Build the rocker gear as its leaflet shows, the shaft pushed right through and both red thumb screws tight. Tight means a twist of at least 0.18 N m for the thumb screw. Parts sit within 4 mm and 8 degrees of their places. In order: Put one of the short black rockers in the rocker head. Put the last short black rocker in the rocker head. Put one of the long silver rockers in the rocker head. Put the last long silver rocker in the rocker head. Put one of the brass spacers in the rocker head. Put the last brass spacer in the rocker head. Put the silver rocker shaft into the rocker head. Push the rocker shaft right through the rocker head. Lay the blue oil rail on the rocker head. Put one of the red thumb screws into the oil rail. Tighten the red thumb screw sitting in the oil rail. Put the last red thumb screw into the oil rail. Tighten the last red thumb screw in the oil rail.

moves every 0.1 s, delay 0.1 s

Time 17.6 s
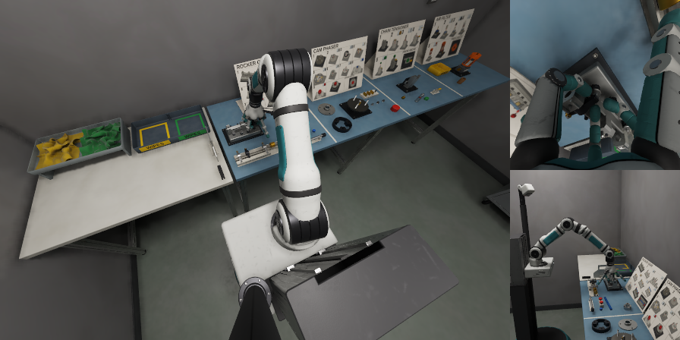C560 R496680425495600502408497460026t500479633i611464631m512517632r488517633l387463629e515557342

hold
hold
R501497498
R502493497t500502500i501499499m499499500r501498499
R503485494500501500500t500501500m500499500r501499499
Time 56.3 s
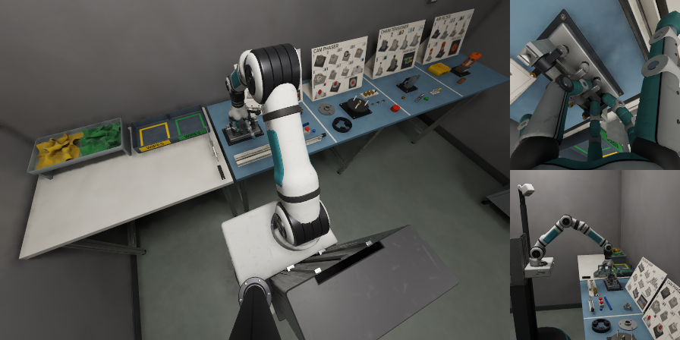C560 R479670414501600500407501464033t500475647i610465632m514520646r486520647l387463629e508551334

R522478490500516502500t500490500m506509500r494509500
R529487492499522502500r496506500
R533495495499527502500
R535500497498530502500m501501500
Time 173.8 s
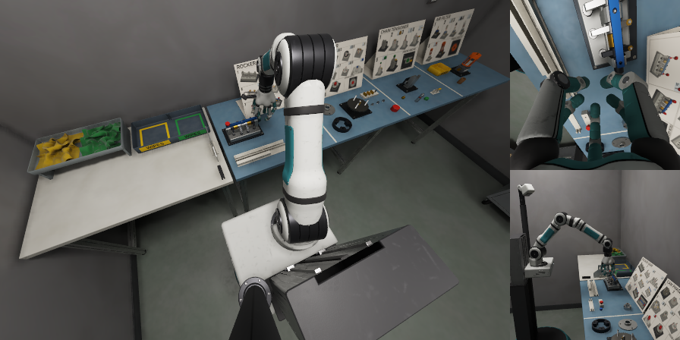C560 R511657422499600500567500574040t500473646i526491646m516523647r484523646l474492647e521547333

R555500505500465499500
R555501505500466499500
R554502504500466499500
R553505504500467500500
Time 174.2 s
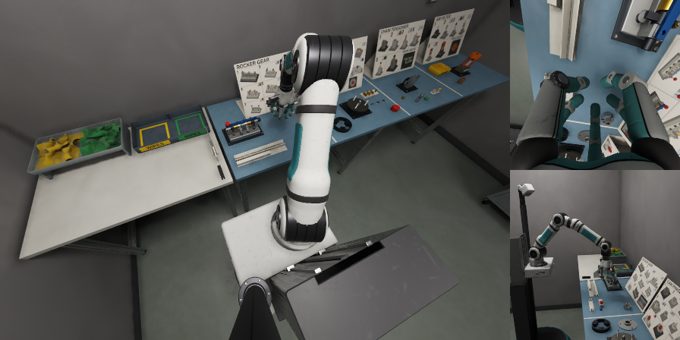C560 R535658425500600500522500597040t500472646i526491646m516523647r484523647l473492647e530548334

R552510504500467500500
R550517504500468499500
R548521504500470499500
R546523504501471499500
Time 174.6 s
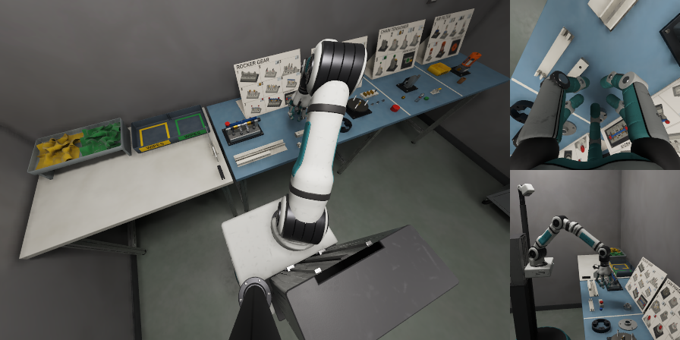C560 R559665427500600500469500595040t500472646i526491646m516523647r484523647l473492647e541554339

R542523504501473499500
R531517502500480499500
R519511501500488500500
R509504499501494500500
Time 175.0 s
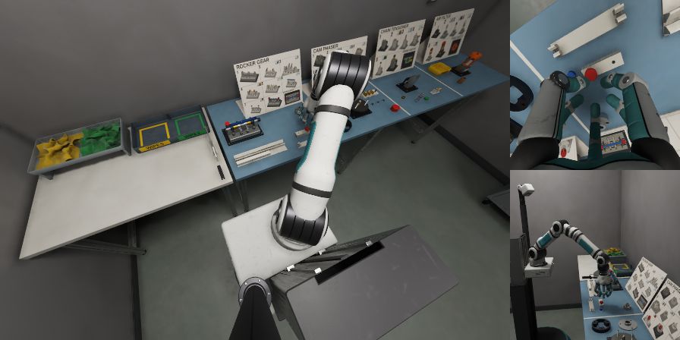C560 R573673429500600500442500582040t500472646i526491646m516523647r484523647l473492647e548561343

hold
R499498499
hold
R499500499
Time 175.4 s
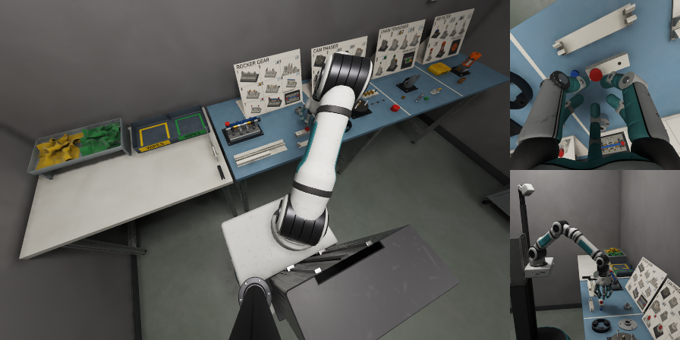C560 R574673429500600500441499580040t500472646i526491646m516523647r484523647l473492647e549560343

R499502497
R499506494
R499511492500500499500
R499516491
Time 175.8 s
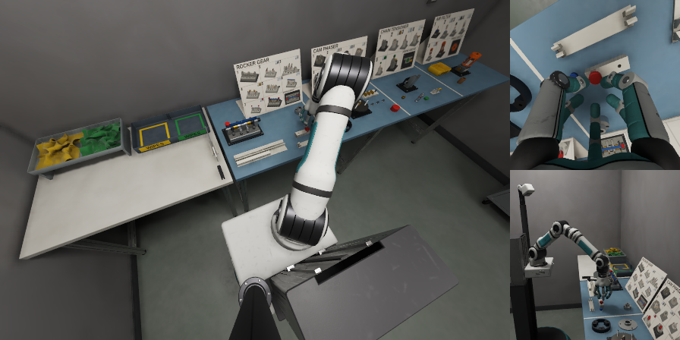C560 R574676427500600500441500581040t500472646i526491646m516523647r484523647l473492647e548560343

R499519493
R500518496
R500513498
R500507498
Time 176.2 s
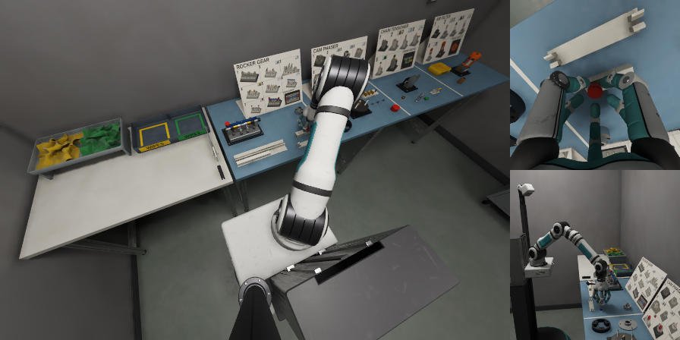C560 R574684425501600500441500581040t500472646i526491646m516523647r484523647l473492647e549563345

hold
R500500499
hold
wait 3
R498499498
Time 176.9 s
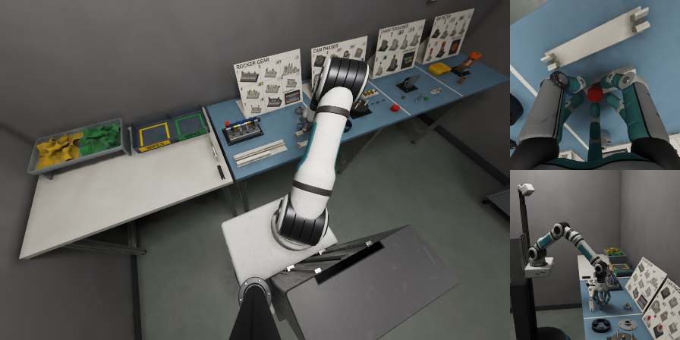C560 R574685425501600500441500581040t500472646i526491646m516523647r484523647l473492647e549563345

hold
hold
R499498499
hold
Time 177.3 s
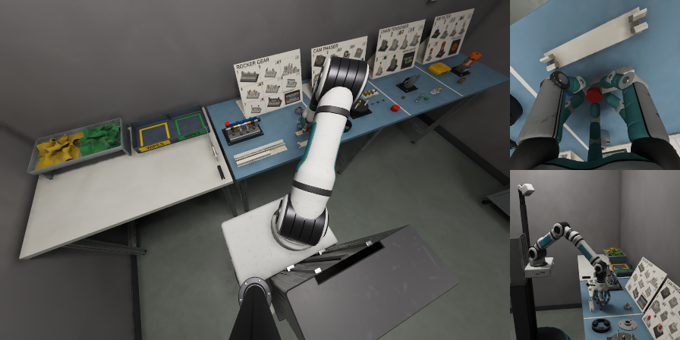C560 R573685425501600500441500581040t500472646i526491646m516523647r484523647l473492647e549563345

hold
Rt500503500i498501500m498497500r502497500l504501500
Rt500505500i496501500m497496500r502496500l505501500
Rm497496500r503496500l505501500
Rt500505500i496502500m497496500r503496500l505502500
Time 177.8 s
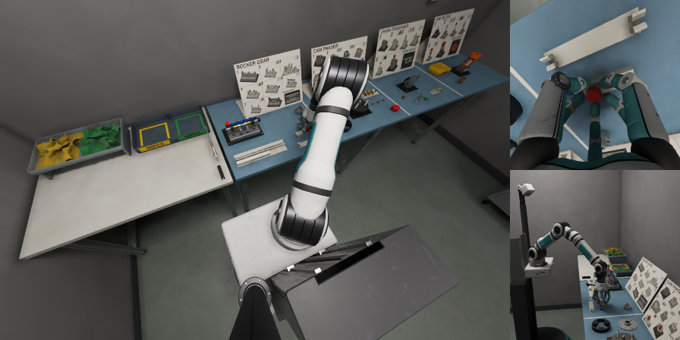C560 R573685425501600500441500581035t500475647i525492646m515521647r485521647l476492647e549563345

Rt500505500i496502500m497496500r503496500l505502500
R500499499t500505500i496502500m497496500r503496500l505502500
Rt500505500i496501500m497495500r503495500l506502500
Rt500499500i496501501m497495500r500499500l501500500
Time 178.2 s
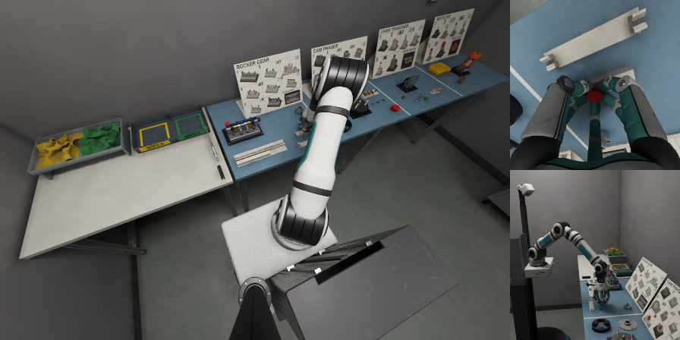C560 R573685425501600500441500581024t500480647i520494646m512516647r488517647l481494647e549563345

Ri495501500m500499499l500500499
Rt500506497i495501497m496495496r504494496l508503496
Rt500513494i489504492m491489492r510487492l517506491
Rt500514493i485505490m489485490r512484490l520506489
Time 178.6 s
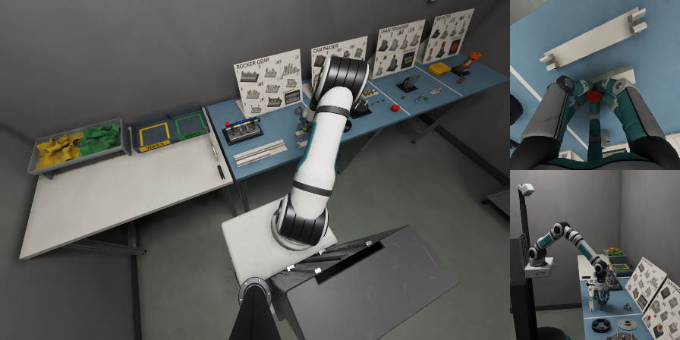C560 R573685425501600500441500581023t500480647i517494647m511515647r488516647l481494648e549563345

Rt500513494r511485490
hold
Ri486505492l518506490
hold
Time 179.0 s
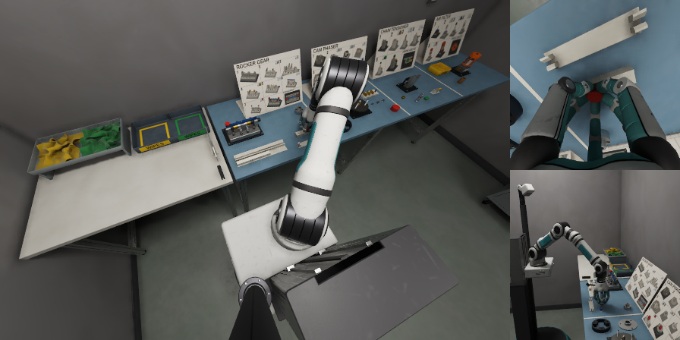C560 R573685425501600500441500581020t500482647i517494646m511514646r490515647l482494647e549563345

hold
R499496499
R499492499
R500486499
R499481499500499500500
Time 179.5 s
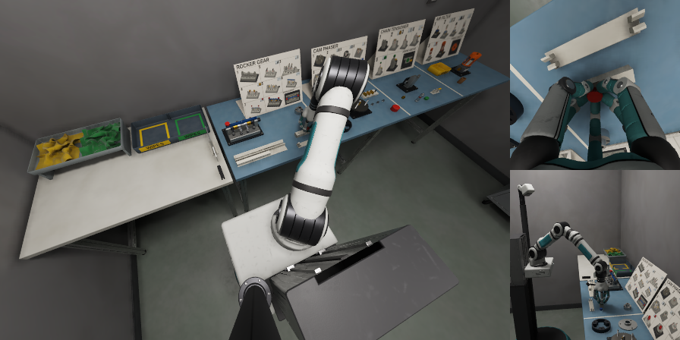C560 R573684425501600500441500581020t500482647i517494646m511514647r490515647l482494647e549562345

R495477500500495500500
R488474500500490500500
R478470501500481500500
R470467502499473500500t500513493i487505493r510484490
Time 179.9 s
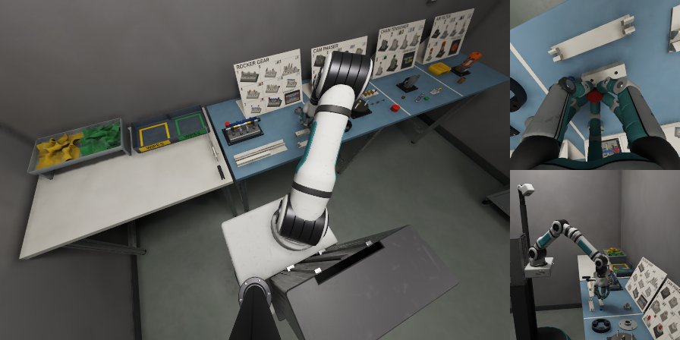C560 R570673425501600500432500574020t500482647i517494646m511514647r490515647l482494647e545556341

R465468503499468500500t500514493i486505492m489485490l519507489
R464471503500467500500t500515492i484506491m487483488r512482488l521507487
R464477503500467500500t500517490i482507489m486482486r513480486l523508485
R464484503500467500500i481507488m485481485r514479485l524508484
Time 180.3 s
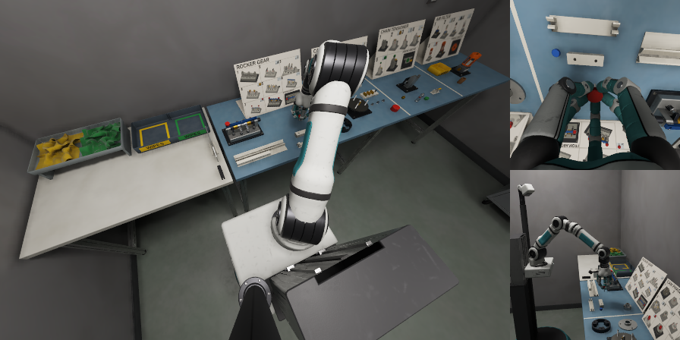C560 R557662427501600500408501540020t500482647i517494646m511514647r490515647l483495647e540552338

R464491503499468501500
R465496503499468501500l524508485
R465498503500467500500
R464498503500467500500
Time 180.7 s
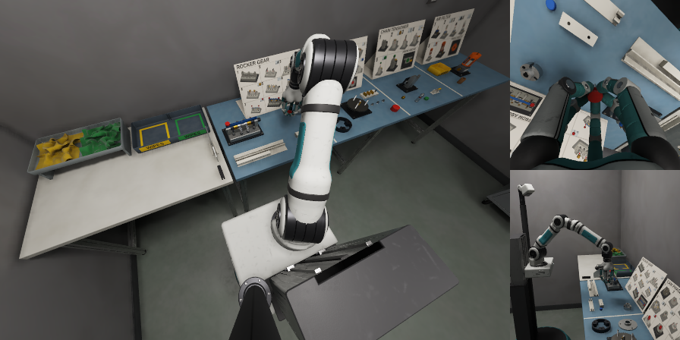C560 R542658429501600500400500492020t500482647i517495646m511514646r490515647l483495647e534551337

R464497503500468501500
R465498503500468501500
R465498503500467500500
R465498503500467500500
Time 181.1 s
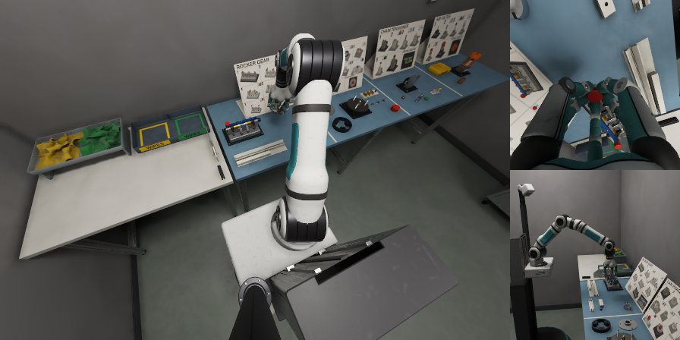C560 R526657430500600500416500446020t500482647i517495646m511514646r490515647l483495647e527551338

R465498504500468501500
R465498503500468501500t501517490i482507489m486481486
R467501502500469500500
R470503502500472500500
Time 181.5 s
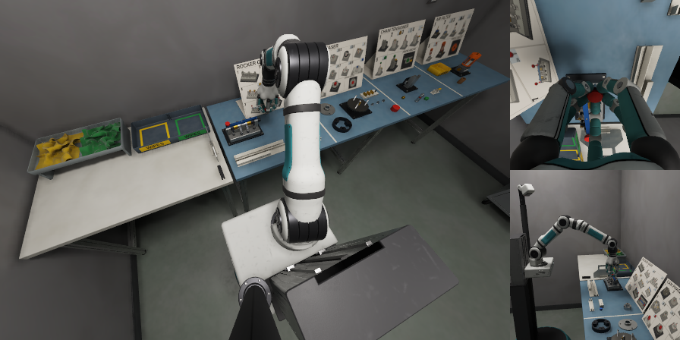C560 R509657432500600500456500410020t500482646i517495646m511514647r490515647l483495647e520554340

R475506502500476500500
R479508502501480501500
R486508501500487501500
R492505500500492500500
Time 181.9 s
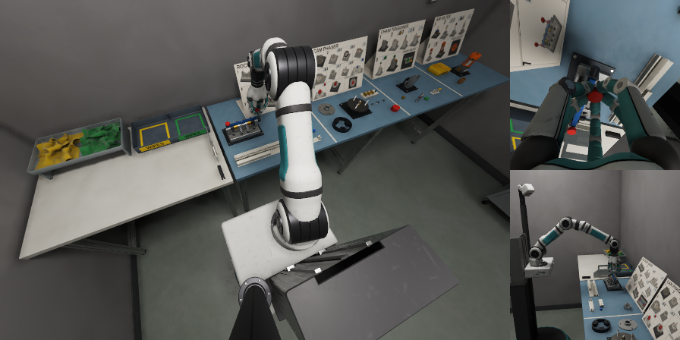C560 R499659433501600500486500401020t500482646i517495646m511514647r490515647l483495647e517556341

R497502500
hold
R501499499
hold
hold
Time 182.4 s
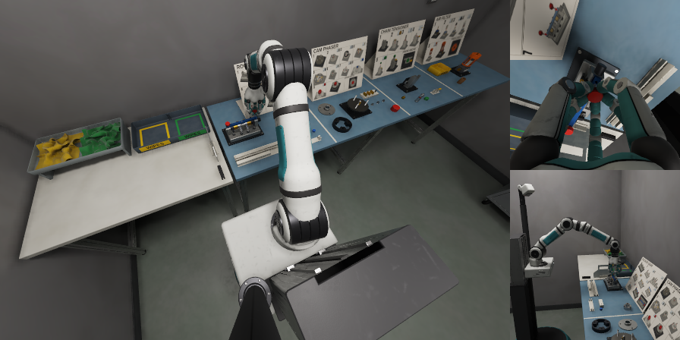C560 R497661433501600500493500400020t500482646i517495646m511514647r490515647l483495647e515557342

Rt501517490i483507490m485481486
R501499500t501517490
R502499500t501518490
Rt501517490
Rt501517490
Rt501517490
Rt501518490r513479484
Rt501518490
R501500499t501518489
R501501498t502518489
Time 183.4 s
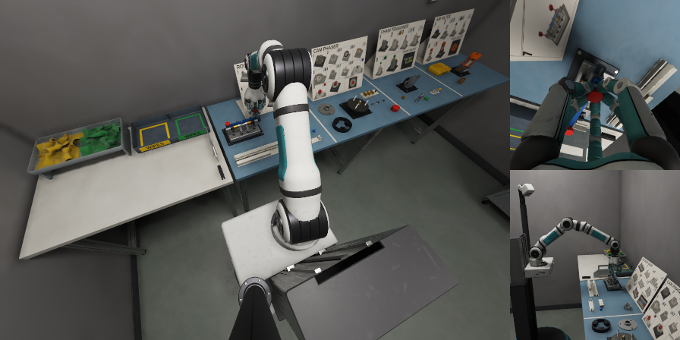C560 R497661434501600500493500400020t500483646i517495646m511514647r490515647l483495647e515557342

R500503498t502518490
R500503498t502517490
R501503498500500501500t502517490
R501503499t502518490i483506491
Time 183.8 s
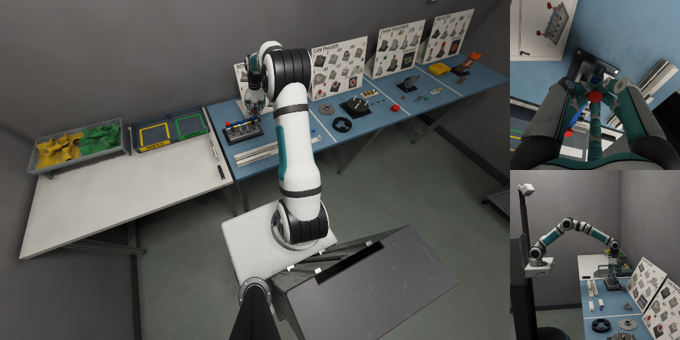C560 R497662433501600500493500400020t500483646i517495646m511514647r490515647l483495647e515557342

R501503499t502518490
R500503499t502518490
R500503499t502518489i483507490
R500501499t502518489m484481485
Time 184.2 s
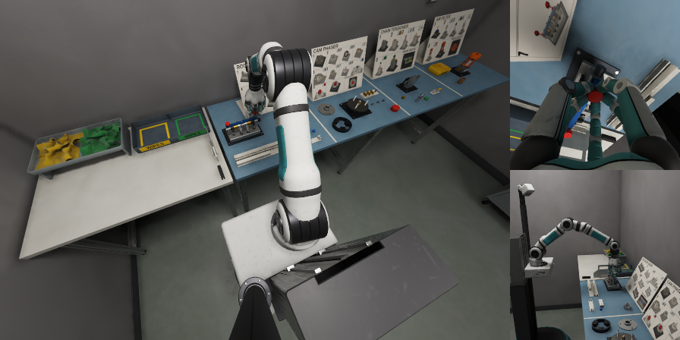C560 R497664433500600500493500400020t500482647i517495646m511514647r490515646l483495647e515558343

Rt502518489
Rt502518489
Rt502518489l524509484
Rt502518489
R500500499t502518489
R500501499t502518489r514479484
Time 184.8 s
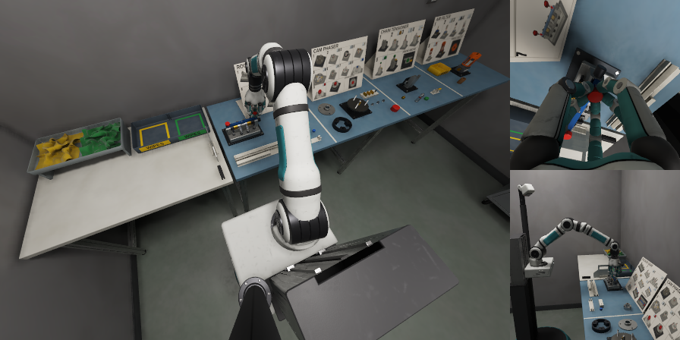C560 R497664433500600500493500400020t500483646i517495646m511514647r490515646l483495647e515558343

R501503499t502518489
R501504499t502518489
R501505500t502518489i484507490
R501505500t502517490
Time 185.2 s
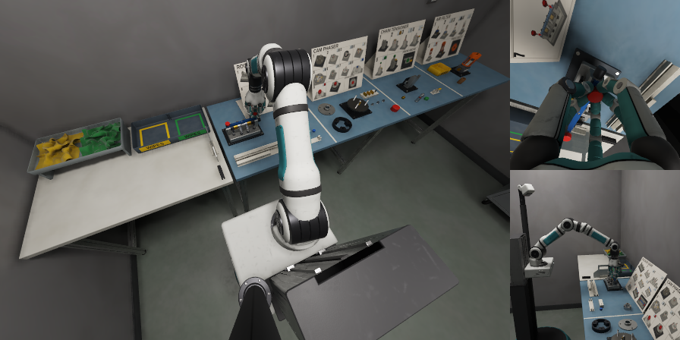C560 R497666433500600500493500400020t500483646i517495646m511514647r490515646l483495647e515558343

R501505500500506500500t502517490
R500501499500517500500t502518490
R500501499500530500500t502518490l524508485
R500501499500543500500t502518490r513478485
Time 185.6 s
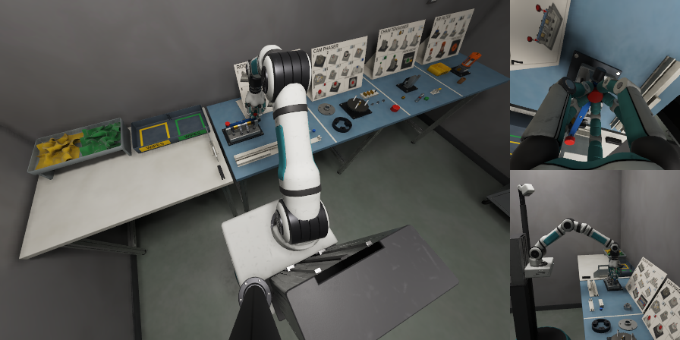C560 R498667434500600500482500402020t500483646i517495646m511514647r491515646l483495647e515559344

R500501499501550500500t502518490
R500501499501553500500t503518489
R500501499500553500500t503518489
R500501499500553500500t503518489m484482485
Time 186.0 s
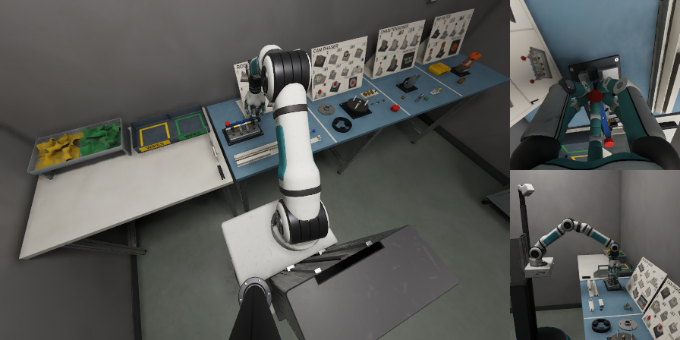C560 R497667434500600500424500436020t500482647i517495646m511514647r491515646l483495647e515559344

R500501499500554500500t503518489
R500501499500554500500t503518489
R500501499500553500500t503518489
R500501499500553500500t503518489
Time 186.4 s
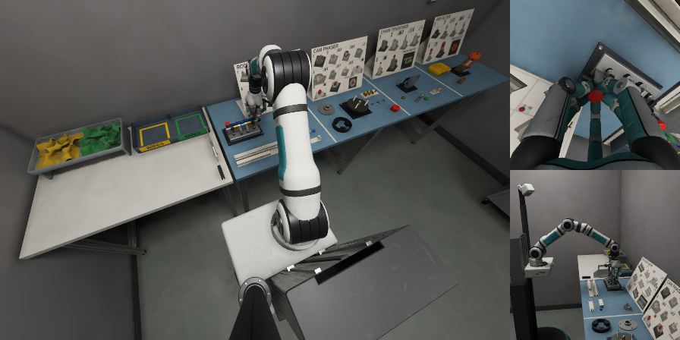C560 R498667434500600500400500509020t500482646i517495646m511514646r490515646l483495647e515559344

R500501499500553500500t503518490
R500501499500553500500t503518490i484507491
R500501499500553500500t503518490
R500501499500553500500t503518489
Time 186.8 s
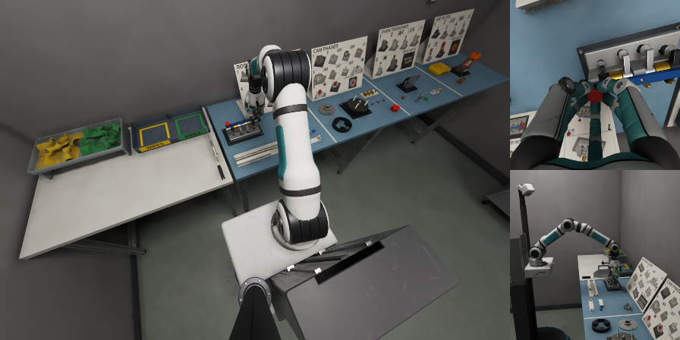C560 R498667434500600500443500582020t500482647i517495646m511514646r490515646l483495647e515559344

R500501499500554501500t503518489
R500501499500554501500t503518489
R500501499500553500500t503518489
R500501499500553500500t503518489
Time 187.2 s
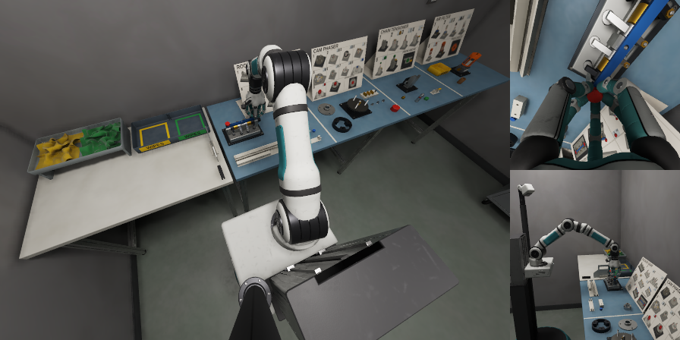C560 R498667434500600500508500600020t500482646i517495646m511514646r490515647l483495647e515559344

R500501499500553500500t503518489r513478484l524508484
R500501499500553500500t503518489
R500501499500553500500t503518489
R500501499500554500500t503518489
